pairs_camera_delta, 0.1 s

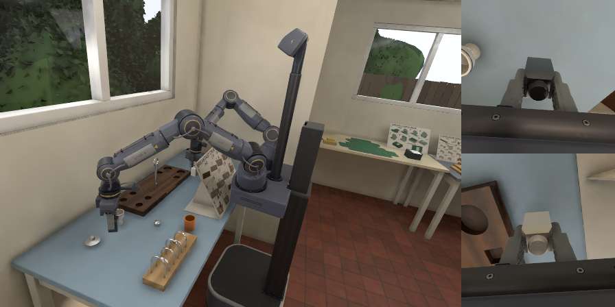R -218 103 1424, -11 92 37, 90 25 -35, 31. L -440 258 876, -12 92 37, 24 39 -89, 31. Base. Camera 721, 11 -92 -37

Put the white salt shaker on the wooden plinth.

R: position x=-17 y=-11 z=-10 rotation rx=+0.3 ry=-1.5 rz=-0.4 grip=-31 | L: position x=+5 y=-42 z=+17 rotation rx=-0.6 ry=+3.8 rz=+1.1 grip=-31 | base forward=+0 left=+0 turn_left=+0.0
